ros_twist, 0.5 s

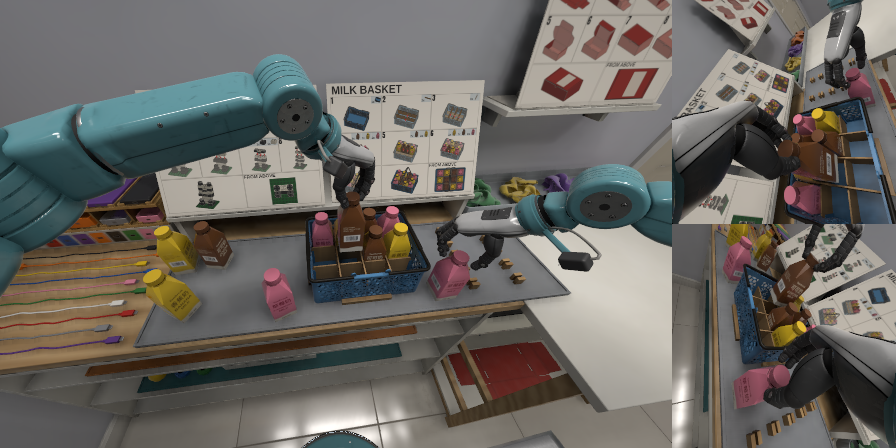R 408 -317 142, 0 0 -100, 74 67 0, 46, tips 15 16 125, 21 77 125, 4 77 125. L 511 -108 245, 4 -1 -100, -53 85 -3, 22, tips 15 -28 124, 21 -66 125, 4 -65 126. Camera 171 -14 512, 71 -13 -69, -18 -98 0

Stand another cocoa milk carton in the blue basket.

right_twist: {linear: {x: 0.000, y: 0.000, z: 0.000}, angular: {x: 0.00, y: 0.00, z: 0.00}}
right_gripper: {position: 0.046}
right_thumb: {thumb_x: 0.000, thumb_y: 0.000, thumb_z: 0.000}
right_index: {index_x: 0.000, index_y: 0.000, index_z: 0.000}
right_middle: {middle_x: 0.000, middle_y: 0.000, middle_z: 0.000}
left_twist: {linear: {x: 0.002, y: 0.000, z: -0.046}, angular: {x: 0.00, y: 0.00, z: 0.00}}
left_gripper: {position: 0.008}
left_thumb: {thumb_x: 0.000, thumb_y: 0.000, thumb_z: 0.000}
left_index: {index_x: 0.000, index_y: 0.000, index_z: 0.000}
left_middle: {middle_x: 0.000, middle_y: 0.000, middle_z: 0.000}
